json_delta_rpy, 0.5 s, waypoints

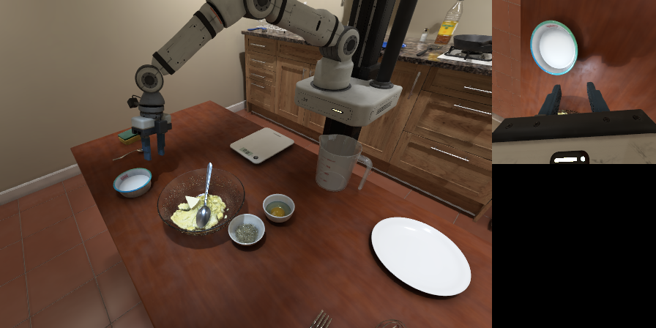R 803 -132 116, 25 10 -96, -89 -36 -27, 44. Camera 964 516 532, -50 -61 -62, -76 65 -3

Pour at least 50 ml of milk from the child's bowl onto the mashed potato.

{"arm": {"position": {"x": 15.6, "y": -49.8, "z": -33.6}, "rotation": {"roll": 1.6, "pitch": -3.8, "yaw": -1.7}}}
